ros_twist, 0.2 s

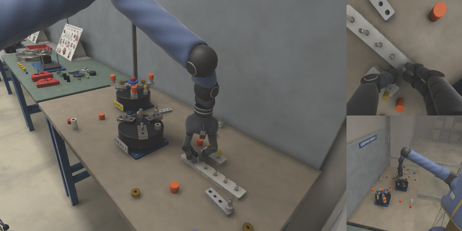R 490 -850 38, 0 -1 -100, -24 97 -1, 0, tips 0 -14 176, 15 10 178, -15 8 176. Base. Camera -124 -973 540, 82 30 -48, 37 -93 5

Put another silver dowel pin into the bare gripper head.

twist: {linear: {x: 0.000, y: 0.000, z: 0.000}, angular: {x: 0.00, y: 0.00, z: 0.00}}
gripper: {position: 0.000}
thumb: {thumb_x: 0.000, thumb_y: 0.000, thumb_z: 0.000}
index: {index_x: 0.000, index_y: 0.000, index_z: 0.000}
middle: {middle_x: 0.000, middle_y: 0.000, middle_z: 0.000}
cmd_vel: {linear: {x: 0.000, y: 0.000}, angular: {z: 0.00}}
